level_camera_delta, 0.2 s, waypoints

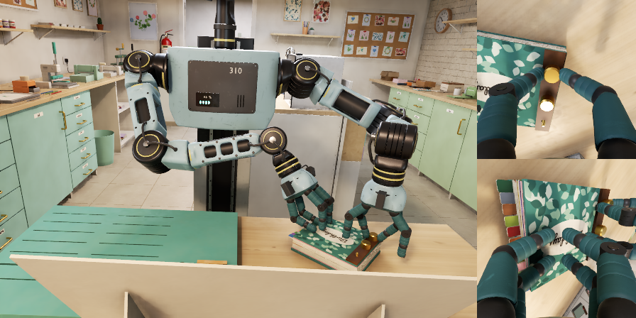R 206 387 668, 51 77 -39, 61 -64 -47, 7, tips 19 -9 129, 19 14 131, -19 14 131, -19 -9 129. L 312 384 610, 0 100 0, 84 0 -54, 13, tips 19 9 132, 19 -20 135, -19 -56 131, -19 56 131. Base. Camera 441, 1 33 94, 100 -4 0

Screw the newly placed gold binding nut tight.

R500504499500500500506t500494502i500499500m500500500r500496502 L498501501500501500487t501485491i500509498m500500500r500500500 B500500500
